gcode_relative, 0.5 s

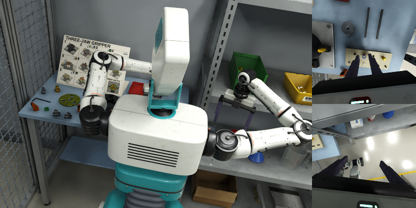R 349 -320 182, 0 0 -100, -34 -94 0, 128. L 497 61 58, 0 0 -100, 28 -96 0, 35. Base. Camera -704 -26 969, 81 5 -58, 15 -98 12

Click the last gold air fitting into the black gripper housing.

T2 G91 G1 X-0.8 Y-0.8 Z-18.0
